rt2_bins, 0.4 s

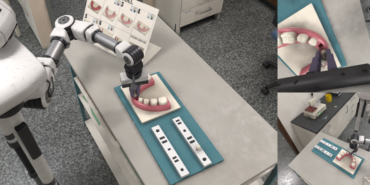R 601 -153 71, 1 0 -100, -85 52 -1, 16. Base. Camera -6 -826 1121, 45 48 -76, 72 -70 -1

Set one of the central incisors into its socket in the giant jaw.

0 128 128 130 129 129 128 172 128 128 128
